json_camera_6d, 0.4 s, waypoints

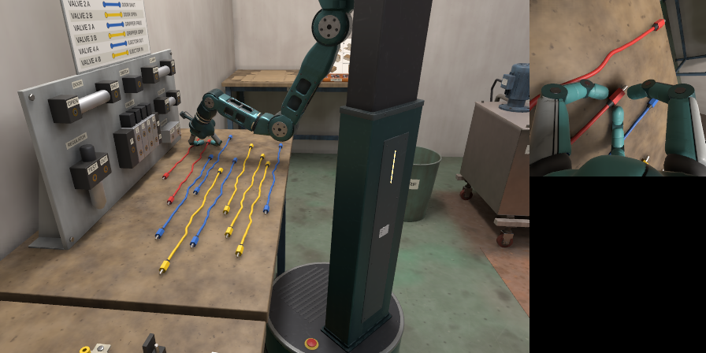R -229 -144 1475, 5 40 91, 88 -44 15, 31, tips 0 -24 136, 21 12 136, -20 12 136. Base. Camera 1290, -2 -91 -42
{"arm": {"position": [-0.229, -0.144, 1.475], "rotation": [-0.466, -0.800, 0.379, 0.884, -0.443, 0.151], "gripper": 0.031, "thumb": [0.000, -0.024, 0.136], "index": [0.021, 0.012, 0.136], "middle": [-0.020, 0.012, 0.136]}, "base": [0.000, 0.000, 0.000]}

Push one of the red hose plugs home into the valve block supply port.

{"arm": {"position": [-0.228, -0.140, 1.478], "rotation": [-0.470, -0.797, 0.379, 0.881, -0.449, 0.148], "gripper": 0.022, "thumb": [0.000, -0.020, 0.136], "index": [0.017, 0.010, 0.136], "middle": [-0.016, 0.010, 0.136]}, "base": [0.000, 0.000, 0.000]}
